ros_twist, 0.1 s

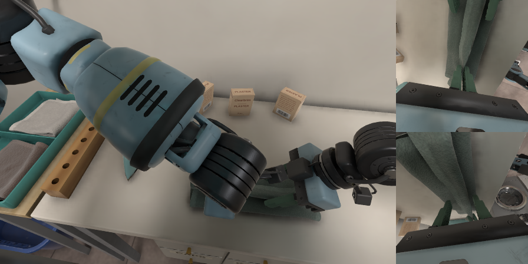R 408 -119 878, 4 54 -84, -100 0 -4, 50. L 394 -5 884, 35 0 -94, -94 0 -35, 5. Base. Head 9 49. Camera 201 12 1281, 65 10 -75, 15 -99 0

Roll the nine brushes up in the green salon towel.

right_twist: {linear: {x: 0.000, y: 0.056, z: -0.006}, angular: {x: 0.43, y: 0.09, z: 0.01}}
right_gripper: {position: 0.050}
left_twist: {linear: {x: 0.000, y: 0.000, z: 0.000}, angular: {x: 0.00, y: 0.00, z: 0.00}}
left_gripper: {position: 0.006}
cmd_vel: {linear: {x: 0.000, y: 0.000}, angular: {z: 0.00}}
head: {pan: 0.00, tilt: 0.00}
